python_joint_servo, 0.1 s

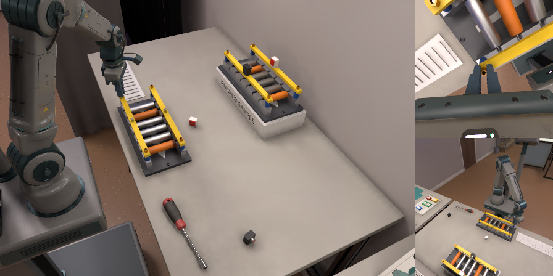R joints -19 16 31 120 -12 47 84, 342 293 98, 0 0 -100, -45 -89 0, 9. Torso joints 478. Base. Camera 234 -697 843, 29 63 -72, 91 -41 1
arm.servo_j([-0.329, 0.284, 0.546, 2.093, -0.204, 0.816, 1.467])
arm.gripper.move(0.009)
torso.move(0.478)
base.move(0.000, 0.000, 0.000)

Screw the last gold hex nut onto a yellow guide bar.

arm.servo_j([-0.430, 0.273, 0.432, 2.095, -0.159, 0.806, 1.960])
arm.gripper.move(0.000)
base.move(0.000, 0.000, -0.001)
